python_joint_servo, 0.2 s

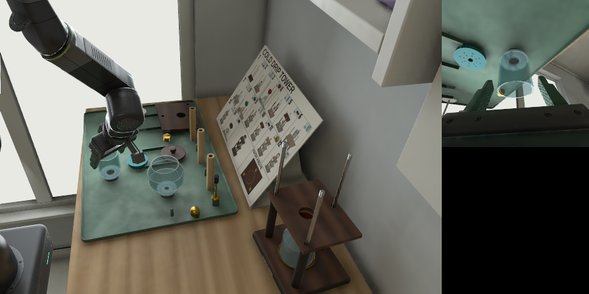R joints -42 38 102 43 47 -118, 309 309 83, -31 40 -87, -79 -61 0, 77. Torso joints 511. Base. Camera 416 -498 734, 19 76 -62, 97 -22 3
arm.servo_j([-0.729, 0.655, 1.786, 0.757, 0.814, -2.061])
arm.gripper.move(0.077)
torso.move(0.511)
base.move(0.000, 0.000, 0.000)

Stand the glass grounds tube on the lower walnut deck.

arm.servo_j([-0.735, 0.665, 1.788, 0.768, 0.803, -2.069])
